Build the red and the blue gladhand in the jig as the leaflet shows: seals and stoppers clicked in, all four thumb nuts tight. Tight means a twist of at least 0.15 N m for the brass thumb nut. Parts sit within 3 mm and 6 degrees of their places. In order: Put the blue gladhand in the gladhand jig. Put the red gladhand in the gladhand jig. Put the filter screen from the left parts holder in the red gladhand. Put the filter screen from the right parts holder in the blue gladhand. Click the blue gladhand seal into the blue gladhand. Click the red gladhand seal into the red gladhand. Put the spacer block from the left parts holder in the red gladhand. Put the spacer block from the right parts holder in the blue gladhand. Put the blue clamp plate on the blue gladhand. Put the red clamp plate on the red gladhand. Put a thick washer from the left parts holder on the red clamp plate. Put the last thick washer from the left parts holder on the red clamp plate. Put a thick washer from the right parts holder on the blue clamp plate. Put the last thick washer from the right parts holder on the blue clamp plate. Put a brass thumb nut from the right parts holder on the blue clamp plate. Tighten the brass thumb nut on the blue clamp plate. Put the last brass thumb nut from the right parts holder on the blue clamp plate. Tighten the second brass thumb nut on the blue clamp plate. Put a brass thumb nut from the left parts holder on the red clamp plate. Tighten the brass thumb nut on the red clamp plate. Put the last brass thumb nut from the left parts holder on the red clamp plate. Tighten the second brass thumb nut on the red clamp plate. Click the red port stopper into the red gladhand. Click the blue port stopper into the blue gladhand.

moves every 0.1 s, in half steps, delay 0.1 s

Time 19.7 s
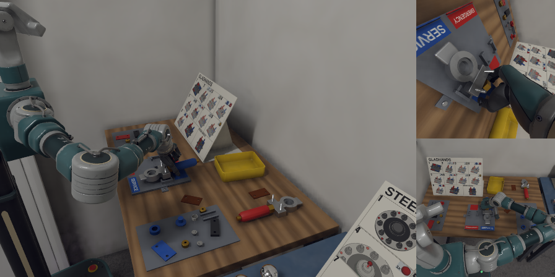C526 R468650485544590499468517593032t515523624i523566625m506575625r490540563l478540557e435587388

R496500502t500491500i501518500m500503500l500500502
R497498503500500500500t500491500i501519500r500500501
Rt500495500i501516500l501500501
Ri501511500l501499501
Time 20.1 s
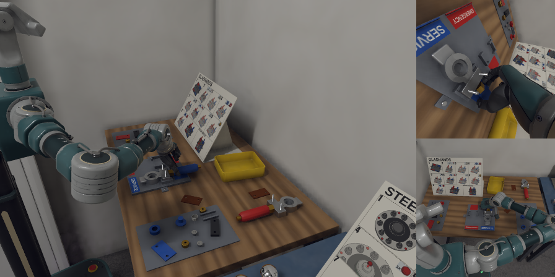C526 R468649485544590499468517593047t515517624i523578625m507578625r490540566l478540559e435587388

Ri501506500
Ri501504500
R496504500i501502500
Ri501501501
Ri501500501
Ri501499501
Ri501498500
Ri501497500
Rt500499500i501498500
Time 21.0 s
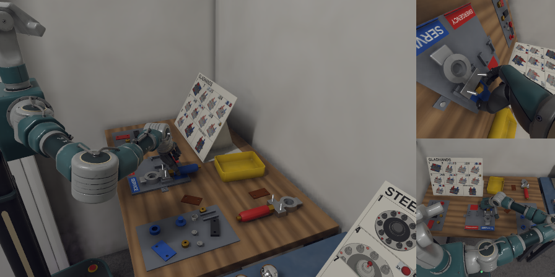C526 R468649485544590500468516593051t515515624i524582626m507579625r490541566l479539560e435587388

R497502497i501498500
R497500497i501497500
R497494499
R497488499i501498500
R498468501503516503500i500499500
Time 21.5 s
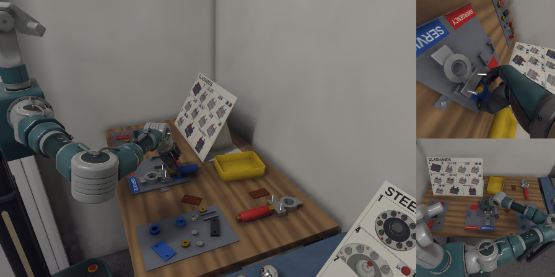C526 R468648485544590499468517593050t515514624i525579626m507579625r490541566l479539560e435587388

R502448499509538509500i499500500
R515436493515558513500
R526440486516566515500
R542456472516570515500
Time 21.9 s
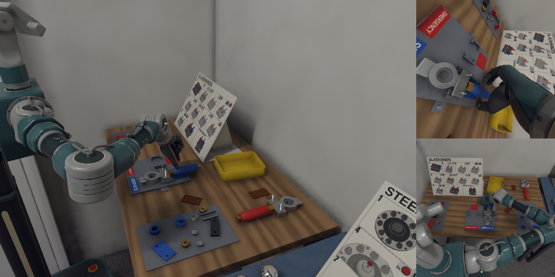C526 R470639484537593494495509599050t515514624i524579626m507579625r490541566l479539560e433585386

R556472463516570515500
R567486454516570515500
R571492449516568515500
R574496446517570514500
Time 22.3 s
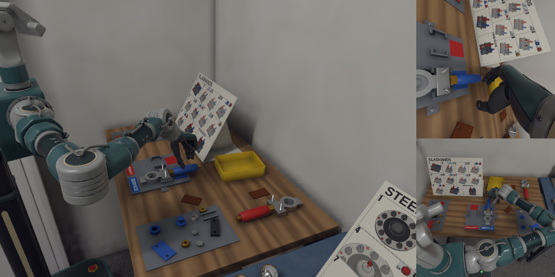C526 R483634474521597490546500589050t515514624i524579626m507579625r490541566l479539560e430584383

R574498446517570514500
R575498448516570515500
R575496448516568515500
R575496448514568511500
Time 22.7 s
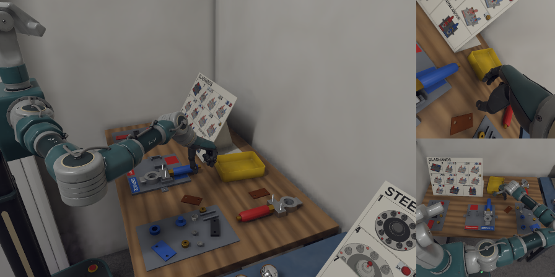C526 R496634465507600494579498561050t515514624i524579626m507579625r490541566l479539560e430584383

R572496445511570510500e515496513
R571496448507572506500e522496519
R570494450503572501500e530496526
R568498451499572498500
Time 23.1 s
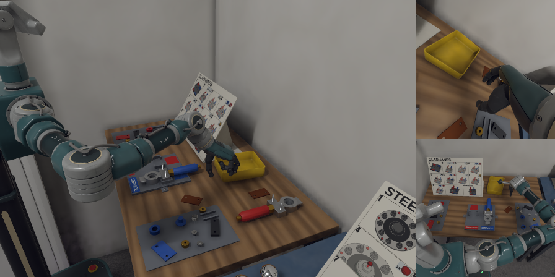C526 R511633454499600500599501517050t515514624i524579626m507579625r490541566l479539560e433584386

R570494450499574498500
R567496449499574498500
R568496451497574499500
R568496451497572499500
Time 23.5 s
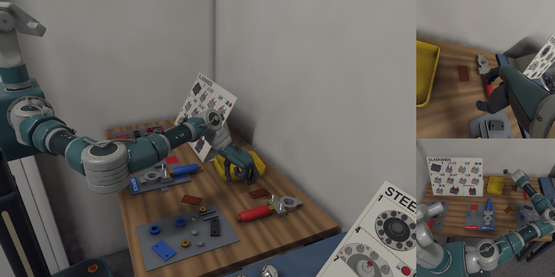C526 R525633444500600501594501467050t515514624i524579626m507579625r490541566l479539560e440584393

R568496451497572499500
R562504454499572498500
R555514461499574498500
R538526473497568499500
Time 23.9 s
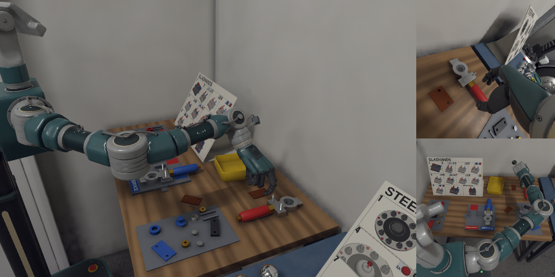C526 R539633434500600501566501425050t515514624i524579626m507579625r490541566l479539560e449585408

R520538486497558499500e532508593
R504532494497538499500e519510564
Re508508532
R494500501
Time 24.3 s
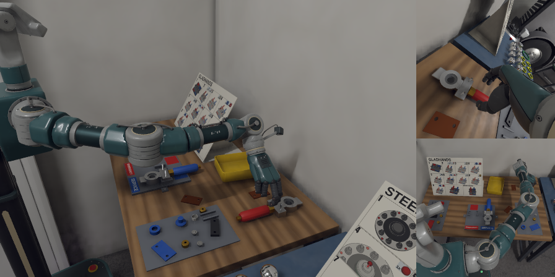C526 R544640431500600500537500407050t515514624i524579626m507579625r490541566l479539560e455587424

R494498501500500500500
R496498502
hold
hold
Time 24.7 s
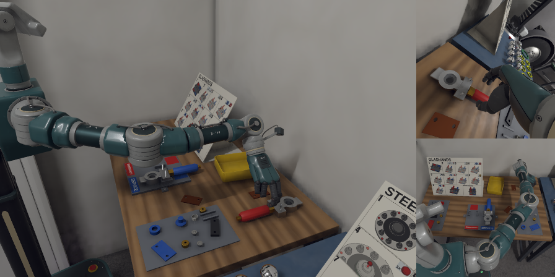C526 R543640431500600500536500407050t515514624i524579626m507579625r490541566l479539560e455588425

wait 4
R496498500
hold
hold
R498528501
R501556502
R502566504
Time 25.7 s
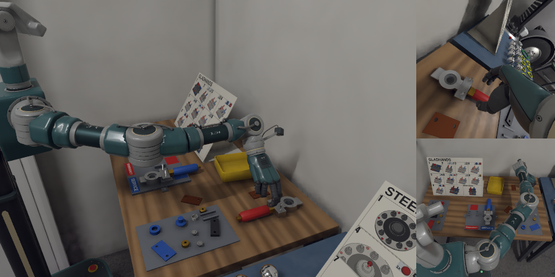C526 R544641431500600500536500407050t515514624i524579626m507579625r490541566l479539560e455588425

R499550503
R496526500
hold
hold
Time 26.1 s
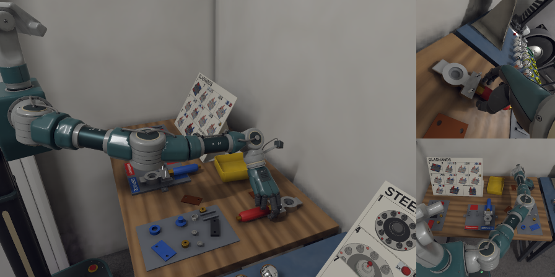C526 R544652431500600500536500407050t515514624i524579626m507579625r490541566l479539560e456593428

hold
hold
Rt500505500i500495500m500495500
hold
Rt500505500i500495500m500495500
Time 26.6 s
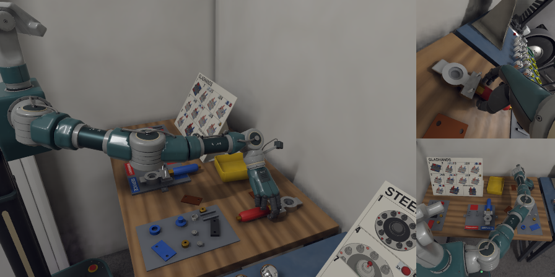C526 R544652431500600500536500407043t515517624i524576626m507575625r490541566l479539560e455593428

Rt500504500i500494500m500495500
Rt500504500i500494500m500495500
Rt500504500i500494500m500495500
Rt500504500i500494500m500495500
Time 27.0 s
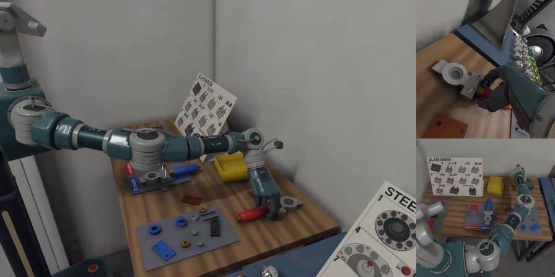C526 R544652431500600500536500407033t515522624i524569626m507570625r490541566l479539560e455593428

Rt500504500i500494500m500499500
Rt500504500i500494500
R495498503t501509498i499495498m499494498l500500499
Rt502526491i498487495m499485494r500500497l500500498
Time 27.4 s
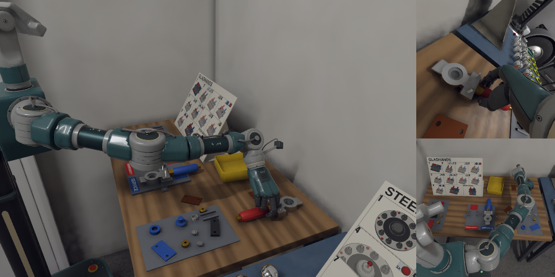C526 R544652431500600500536500407029t515524625i524565626m507569626r490541566l479539560e455593428

Rt505541482i497479491m499479491l501500497
Rt505544479i497477491m499478490r500500497
Rt505544478i496476490m499477489r500500497l501500497
hold
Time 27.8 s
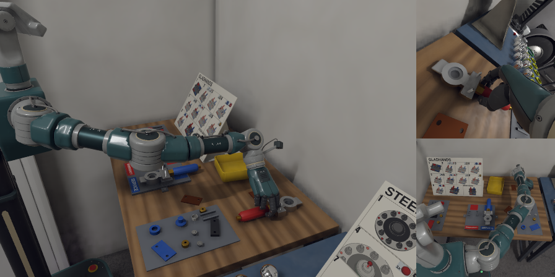C526 R544652431500600500536500407025t515527624i524565625m508567625r491540562l479539556e455593428

Rr500500497l500500498
Rr499500497l500500498
hold
R496494500r500501497l500501498
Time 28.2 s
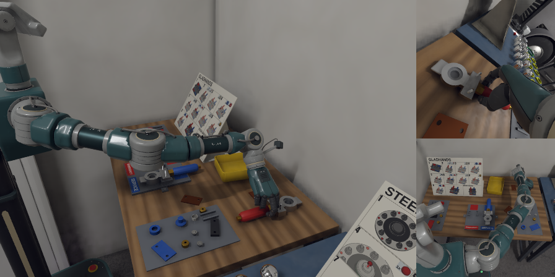C526 R544652431500600500536500407024t515527624i522565625m510567625r490540559l479539554e455593428

R496488500
R496468500
R496442500r499501499l500501499
R494414501e502462495
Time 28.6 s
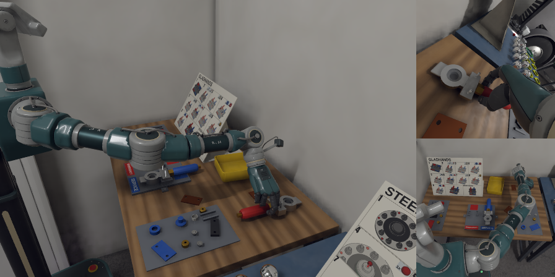C526 R544649431500600500536500407024t514526624i521564625m510567625r490541557l479540552e455592428

R491394504e502454495
R484396512500492500500t507544478m495476489r500501499l500501499e500458485
R473418523500478500500e489472461
R463450530500464500500e482486442
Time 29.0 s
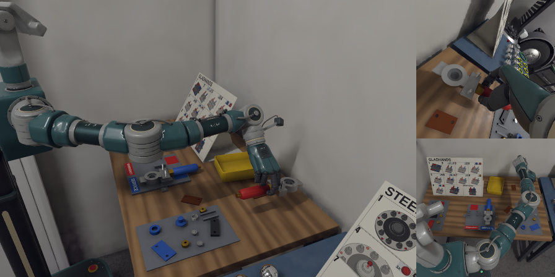C526 R543630433500600500540500408024t515526624i520565625m506566625r490542556l478541551e455584424

R455472536500454500500i500475490m501479490r500501500e476494434
R450486540500450500500t503545477m502481491
R446492545500448500500
R445498547500448500500t501545478
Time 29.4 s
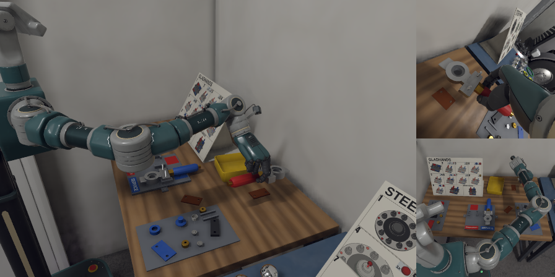C526 R534625440500600499566499425024t518526624i520565625m505564625r490543556l478542551e451582411

R446498549503446501500
R445498547501446502500
R447498547501446502500t500545478
R447498547500448500500
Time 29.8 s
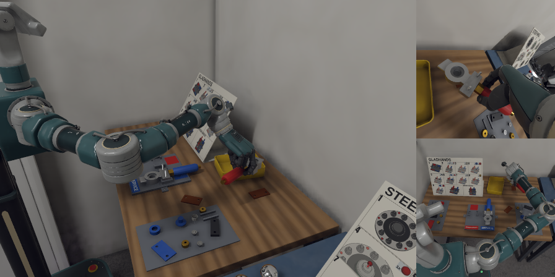C526 R524626449500600499589500454024t518526624i520565625m505564625r490543556l478542551e445583401

R447496547502448499500
R445496547502446499500
R445498547501446502500
R445498547501448502500
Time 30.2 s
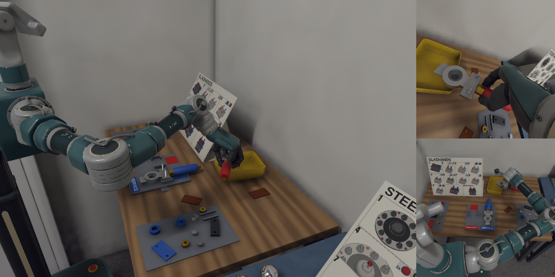C526 R513626459501600500599499490024t513526624i520564625m506566625r490543556l478542551e441584395

R445496547501448502500t504544478i500476490m499478489
R447496547502448499500
R447498547500446500500
R447498547500446500500
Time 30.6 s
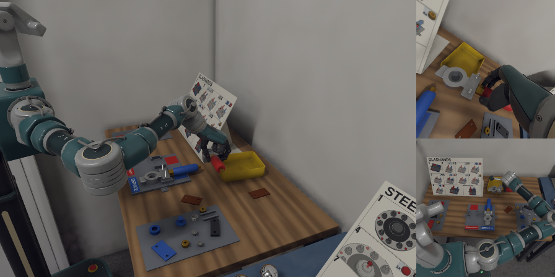C526 R503626468501600500597500526024t512526624i521564625m502566625r490543556l478542551e438584391

R445496547501446502500e493494490
R445496547503448501500e497494493
R445496547502448499500e499496498
R445498547500448500500e503500503
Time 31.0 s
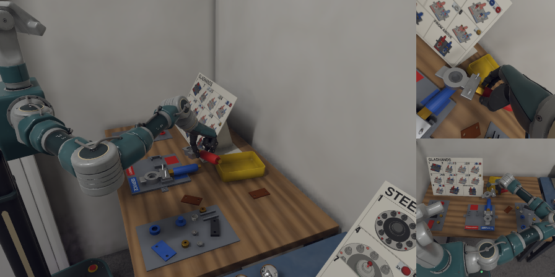C526 R493626478500600500581500559024t511526624i521564625m502566625r490543556l478542551e437583389

R445498547500446500500
R447498547501446502500
R447498547501448502500
R445496547500448500500
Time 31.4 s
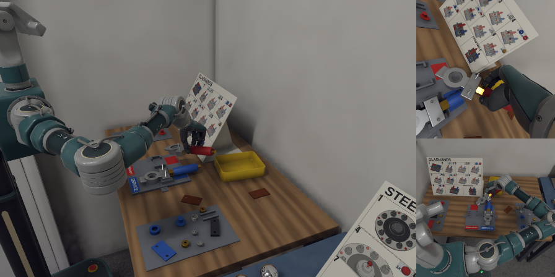C526 R482626487500600500554500584024t511526624i521564625m502566625r490543556l478542551e438583391

R445498547500448500500
R445498547500446500500
R447498547501446502500
R445498547501446502500
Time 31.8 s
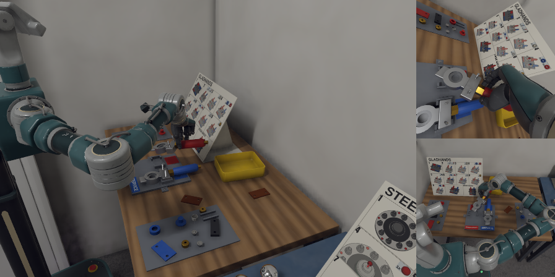C526 R471626498500600500515500599024t511526624i521564625m502566625r490543556l478542551e443584397

R447498547500448500500e527498538
R448500546500448500500e526502543
R453506541500448500500e526510547
R459528534498454501500e522520543
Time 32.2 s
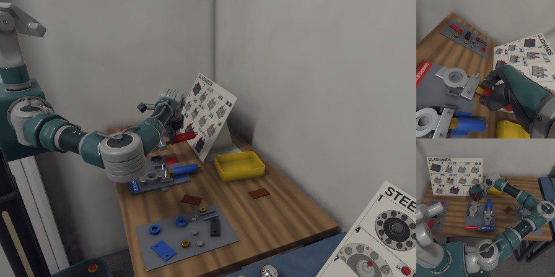C526 R462626506500600500483500599024t511526624i521564625m502566625r490543556l478542551e447584404

R465552529500468500500e515522533
R474564521500484500500e508520516
R484560509
R493540503
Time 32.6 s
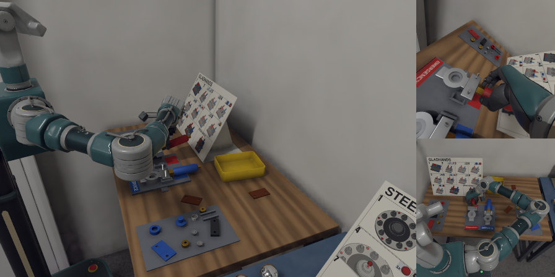C526 R456637511500600500464500593024t511526624i521564625m502566625r490543556l478542551e450588410

R496520500
R498502501500500500500
hold
hold
hold
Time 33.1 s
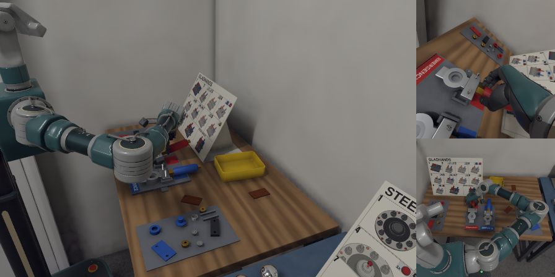C526 R456641511500600500464500593024t511526624i521564625m502566625r490543556l478542551e450590411

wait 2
R496500500499500503500
R496504500
R495508498498498505500
R495508498496498506500
R495508498497498508500
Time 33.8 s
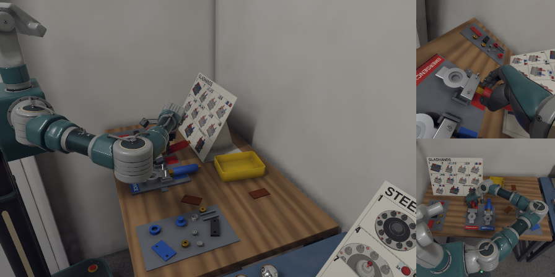C526 R456642511498600499464500593024t511526624i521564625m502566625r490543556l478542551e450591411

R495506498498500505500
R496508500498500505500
R496508500
R498508501
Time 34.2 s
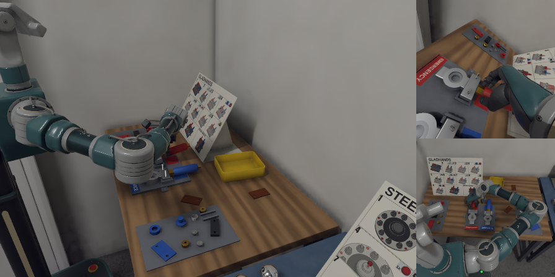C526 R455644510494600498463500593024t511526624i521564625m502566625r490543556l478542551e450592412

R498508501
R498508501
R498508501
R499508503
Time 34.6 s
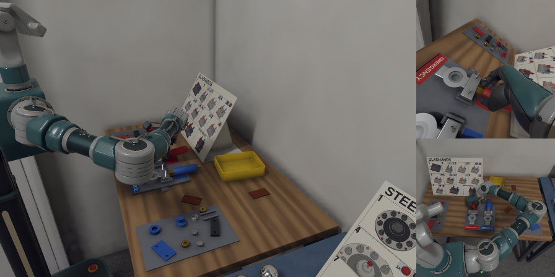C526 R455646510493600497463500593024t511526624i521564625m502566625r490543556l478542551e450593412

R498510501
R498510501
R498508501
R498506501
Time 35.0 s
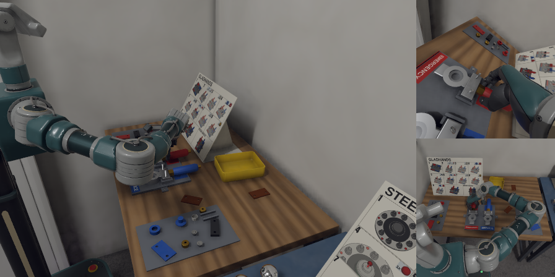C526 R456648510493600497463500593024t511526624i521564625m502566625r490543556l478542551e450594413

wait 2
Rt503534487i500482494m503481491
Rt501512497i500494498m502494498
R496496500t500499500i499500500m499500500
R496492500i499501500m499501500
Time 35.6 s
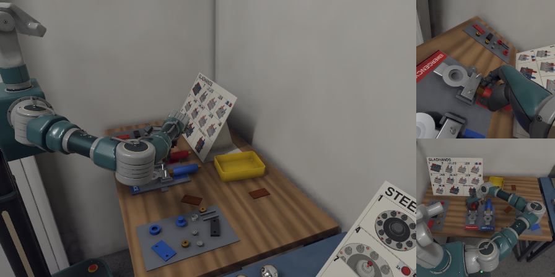C526 R456649510493600497463500593025t512525624i522564625m503566626r490543556l478542551e451594413

R497472499t500499500i500502500m499502500
R496452502t500499500i500502500m499502500
R494434511t501494500i500506500m500505500r500499501l500499501
R490432522t502492500i501510501m502509500r500500503e509474516
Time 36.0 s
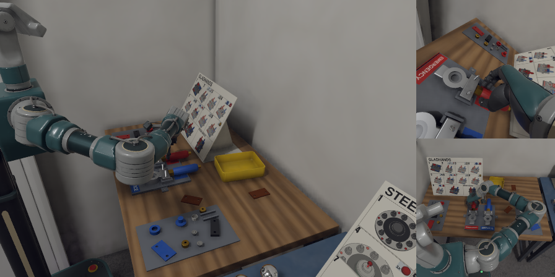C526 R456644510493600497463500593029t511523624i521566625m502569626r490543556l478542551e451593412

R487448534t503494500i502508500m503506499r500499504l501498505
R483472539t502498500m503503499r500497505l501499504
R487490528t502500500m503500500r500498506l501498504
Rt501501500i501501500l501499503
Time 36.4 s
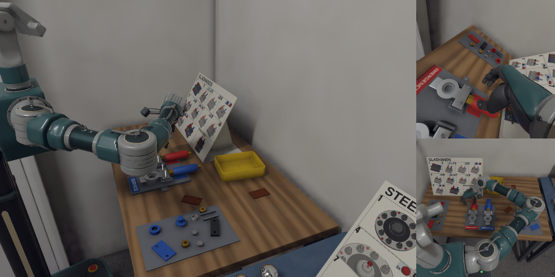C526 R454634516493600497463500593045t514516624i523575625m504576625r490541560l478540555e453589417

Rm501500500r500501503
Rr500500502l500500502
hold
Rl500500501
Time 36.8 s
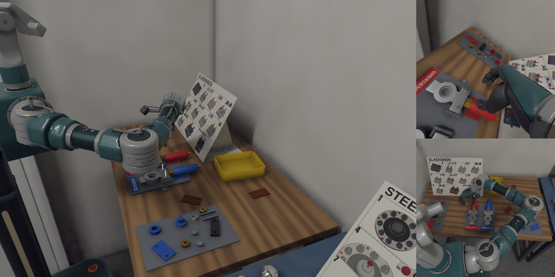C526 R453634517493600497463500593044t515517624i524576625m506576625r490540566l479539559e453589418

hold
R498502501l500500501
hold
hold
R496498502
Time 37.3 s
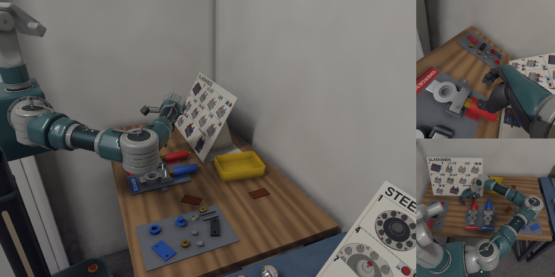C526 R453634517493600497463500593044t515517624i524576625m506576625r490540566l478539560e453589418

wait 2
Rt500499500i500501500
Rt500493502i498509502m499491497
Rt500483501i495519501m499475480
Rt500476499i493523499m500469459
Rt501478497i494519496m501479460
Ri496511497m501493475
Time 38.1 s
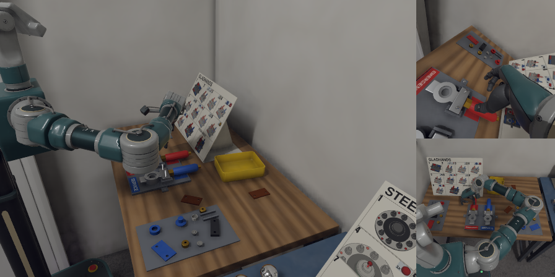C526 R453634517493600497463500593056t515501625i519595627m505550603r490540566l478539560e453589418

Rm501500488
Rt500498500m500500494
hold
hold
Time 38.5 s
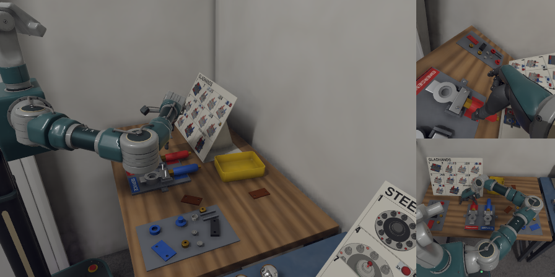C526 R453634517493600497463500593072t515488623i515606623m506544576r490540566l478539560e453589418

R489502525501496497500t500511502i500495502
R478506552501492497500t500516501i500489502
R467512581501490497500t500515499i500489502
R464514594501488497500t500510494i500489498e519508588
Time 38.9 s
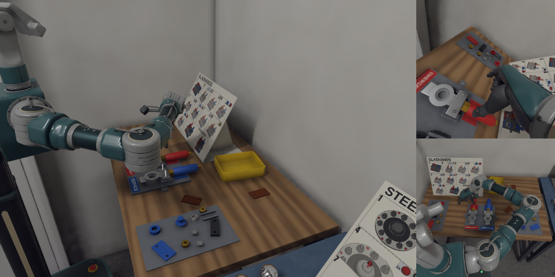C526 R452635522494600498461500592060t515497625i515600625m506543575r490540566l478539560e455590423

R460514600503486497500t500510487i500490492e515506594
R460512600503486497500t501510484i500489487e510504599
R459512598503488497500t501510488i501489485
R460512600502488495500t501512494i501490490
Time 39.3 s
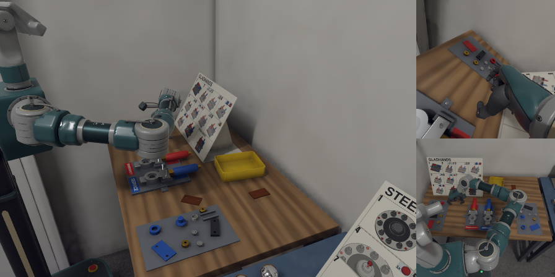C526 R444638544496600498452500588034t516514610i515582615m506543575r490540566l478539560e458591447

R458514601503486497500t500510498i501490495
R460516600503486497500t500505500i501492499
R464522594503486497500t500500499e478512596
R467532581502486495500t500499500e475512584
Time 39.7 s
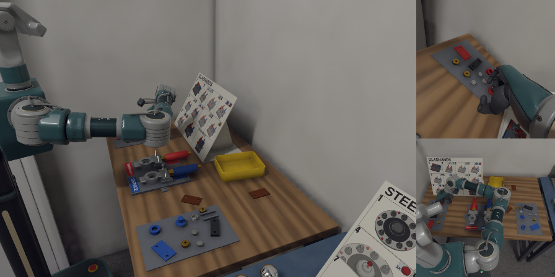C526 R437641561498600499445500583018t517524607i517571608m506543575r490540566l478539560e456593463

R476542553503488497500
R488542526501492497500t500498500i500499499
R496528506t501503499i501495498m500500499r500500499l501501499
Rt500502500i500499500m500501500r500500501l501500500
